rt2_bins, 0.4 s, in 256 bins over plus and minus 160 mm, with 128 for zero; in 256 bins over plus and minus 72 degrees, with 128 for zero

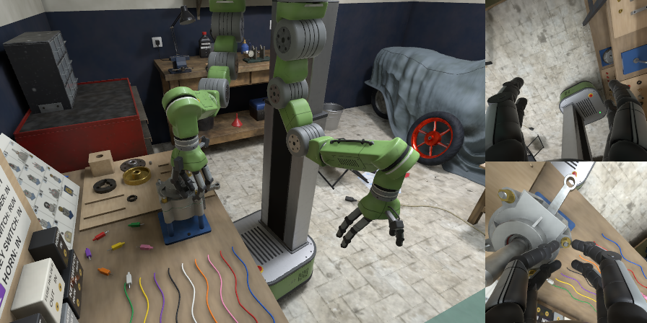R 468 234 163, -1 0 -100, -52 85 0, 18, tips 18 -17 147, 18 16 147, -18 16 146, -18 -16 147. L 114 572 70, 0 0 -100, 85 -53 0, 126, tips 18 74 147, 18 -74 147, -18 -74 147, -18 74 147. Base. Camera 693 832 645, -47 -71 -52, -83 55 -1

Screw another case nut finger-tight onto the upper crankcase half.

0 119 134 128 128 128 208 221 128 129 128 128 128 128 128 128 128 128 128 128 128 128 128 128 128 128 0 128 128 128 128 128 128 128 128 128 128 128 128 128 128 128
